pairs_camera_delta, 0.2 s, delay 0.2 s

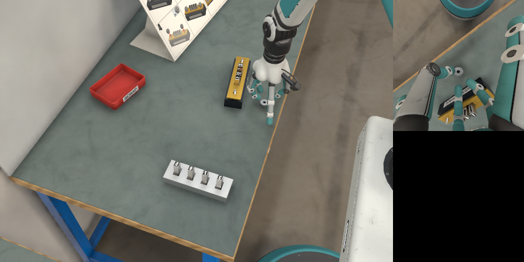R 212 -112 1184, 0 60 80, -94 -28 21, 33, tips 0 -25 147, 113 -36 129, 15 20 147, -15 20 147, -113 -37 129. Base. Camera 1783, 0 -61 -80

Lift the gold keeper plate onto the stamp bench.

position x=-15 y=-32 z=-16 rotation rx=+0.0 ry=-1.2 rz=-1.7 grip=+26 thumb thumb_x=+0 thumb_y=-15 thumb_z=+0 index index_x=+0 index_y=-1 index_z=+0 middle middle_x=+8 middle_y=+12 middle_z=+0 ring ring_x=-8 ring_y=+12 ring_z=+0 little little_x=+0 little_y=+0 little_z=+0 | base forward=+0 left=+0 turn_left=+0.0
